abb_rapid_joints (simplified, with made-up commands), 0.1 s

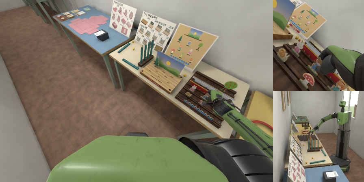R joints -26 63 101 -38 75, 439 -517 867, 26 -19 -95, 85 -42 32, 18, tips 16 43 123, 21 78 125, 4 74 126, -9 33 67. Torso joints 738. Base. Camera 117 2 1477, 51 2 -86, 3 -100 0
MoveAbsJ [-25.5,63.3,101.1,-37.7,74.5], v10, fine, tool0;
g_MoveTo 17.9;
Set_thumb [15.6,42.9,123.0];
Set_index [20.8,77.8,125.5];
Set_middle [3.8,73.8,125.6];
Set_ring [-9.3,32.8,67.2];
Set_torso [738.3];
Set_base [0.0,0.0,0.0];

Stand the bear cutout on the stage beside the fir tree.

MoveAbsJ [-25.5,63.3,101.0,-37.6,74.4], v10, fine, tool0;
g_MoveTo 3.5;
Set_thumb [19.6,59.9,115.0];
Set_index [20.8,69.8,125.5];
Set_middle [3.7,65.8,125.6];
Set_ring [-9.2,32.9,67.2];
